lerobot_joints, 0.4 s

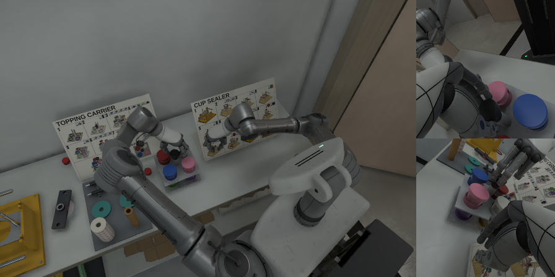R joints 36 49 -40 129 56 -73 15, 545 -127 113, 0 0 -100, 57 82 0, 11, tips 16 37 134, 26 64 135, 7 64 135, -11 44 71. L joints 102 35 -126 69 -10 67 60, 616 45 164, 1 0 -100, 70 72 0, 37, tips 14 -22 134, 26 -76 135, 5 -76 135, -11 -47 60. Torso joints 653. Base. Camera 2 367 1203, 45 -37 -81, -65 -76 -1
{"right_j1.pos": 35.9, "right_j2.pos": 48.5, "right_j3.pos": -39.6, "right_j4.pos": 129.4, "right_j5.pos": 56.3, "right_j6.pos": -73.5, "right_j7.pos": 15.1, "right_grip.pos": 10, "right_thumb_x.pos": 16.3, "right_thumb_y.pos": 37.0, "right_thumb_z.pos": 134.4, "right_index_x.pos": 25.6, "right_index_y.pos": 64.1, "right_index_z.pos": 135.2, "right_middle_x.pos": 6.9, "right_middle_y.pos": 63.9, "right_middle_z.pos": 135.2, "right_ring_x.pos": -11.0, "right_ring_y.pos": 43.5, "right_ring_z.pos": 71.4, "left_j1.pos": 102.4, "left_j2.pos": 35.3, "left_j3.pos": -126.4, "left_j4.pos": 69.3, "left_j5.pos": -10.3, "left_j6.pos": 67.4, "left_j7.pos": 59.5, "left_grip.pos": 36, "left_thumb_x.pos": 14.0, "left_thumb_y.pos": -22.4, "left_thumb_z.pos": 134.0, "left_index_x.pos": 26.0, "left_index_y.pos": -75.6, "left_index_z.pos": 135.3, "left_middle_x.pos": 5.3, "left_middle_y.pos": -75.9, "left_middle_z.pos": 135.4, "left_ring_x.pos": -11.3, "left_ring_y.pos": -46.9, "left_ring_z.pos": 60.4, "t1.pos": 652.8, "forward.pos": 0.0, "left.pos": 0.0, "turn_left.pos": 0.0}

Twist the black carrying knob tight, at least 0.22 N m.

{"right_j1.pos": 35.9, "right_j2.pos": 48.5, "right_j3.pos": -39.6, "right_j4.pos": 129.4, "right_j5.pos": 56.3, "right_j6.pos": -73.5, "right_j7.pos": 15.1, "right_grip.pos": 11, "right_thumb_x.pos": 15.9, "right_thumb_y.pos": 36.5, "right_thumb_z.pos": 134.1, "right_index_x.pos": 25.6, "right_index_y.pos": 64.2, "right_index_z.pos": 135.1, "right_middle_x.pos": 6.9, "right_middle_y.pos": 64.0, "right_middle_z.pos": 135.2, "right_ring_x.pos": -10.8, "right_ring_y.pos": 43.5, "right_ring_z.pos": 71.6, "left_j1.pos": 103.1, "left_j2.pos": 35.5, "left_j3.pos": -126.2, "left_j4.pos": 69.5, "left_j5.pos": -10.3, "left_j6.pos": 67.9, "left_j7.pos": 59.8, "left_grip.pos": 46, "left_thumb_x.pos": 12.9, "left_thumb_y.pos": -16.2, "left_thumb_z.pos": 133.9, "left_index_x.pos": 26.1, "left_index_y.pos": -83.2, "left_index_z.pos": 135.3, "left_middle_x.pos": 5.4, "left_middle_y.pos": -84.3, "left_middle_z.pos": 135.4, "left_ring_x.pos": -11.3, "left_ring_y.pos": -44.9, "left_ring_z.pos": 64.4, "t1.pos": 652.9, "forward.pos": 0.0, "left.pos": 0.0, "turn_left.pos": 0.0}
